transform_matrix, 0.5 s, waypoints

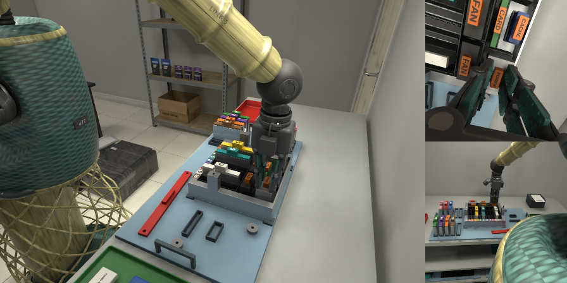R 784 -105 984, 0 0 -100, 98 -19 0, 20. Base. Camera 784 -605 1372, -22 83 -51, 97 25 -1
matrix: 0.189 0.982 0.001 0.784 0.982 -0.189 0.001 -0.105 0.001 0.000 -1.000 0.984; gripper: 0.020
base: 0.000 0.000 0.000

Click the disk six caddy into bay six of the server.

matrix: 0.189 0.982 0.000 0.781 0.982 -0.189 0.001 -0.097 0.001 0.000 -1.000 1.007; gripper: 0.023
